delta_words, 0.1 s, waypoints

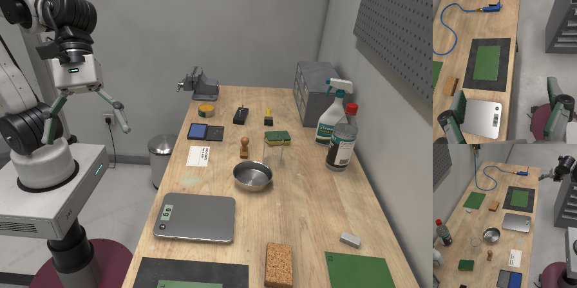R -245 323 496, 16 80 -58, -98 9 -16, 126. Camera 1558, 1 56 83, 100 -1 0

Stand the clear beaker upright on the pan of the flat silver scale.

R right 52 down 21 away 51 tipnear 1 ccw 13
